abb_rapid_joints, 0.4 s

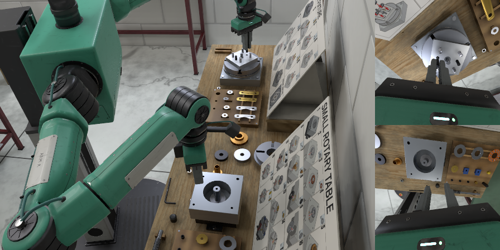R joints 109 90 -94 131 -80 101 -139, 377 -421 203, 0 0 -100, 3 -100 0, 30. L joints 90 48 -90 100 -90 90 -9, 601 258 123, 0 0 -100, -87 -50 0, 7. Torso joints 632. Base. Camera 410 -1024 906, -5 74 -67, 99 -4 -12
T_ROB_R: MoveAbsJ [108.6,89.5,-93.7,130.9,-80.1,101.1,-139.3], vmax, fine, tool0;
T_ROB_R: g_MoveTo 29.7;
T_ROB_L: MoveAbsJ [90.1,48.2,-89.9,99.6,-90.0,90.3,-8.8], vmax, fine, tool0;
T_ROB_L: g_MoveTo 6.6;
Set_torso [632.1];
Set_base [0.0,0.0,0.0];

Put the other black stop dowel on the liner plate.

T_ROB_R: g_MoveTo 30.2;
T_ROB_L: MoveAbsJ [89.4,48.4,-90.1,100.0,-90.6,89.6,-8.7], vmax, fine, tool0;
T_ROB_L: g_MoveTo 0.0;
Set_base [0.2,-0.1,0.0];
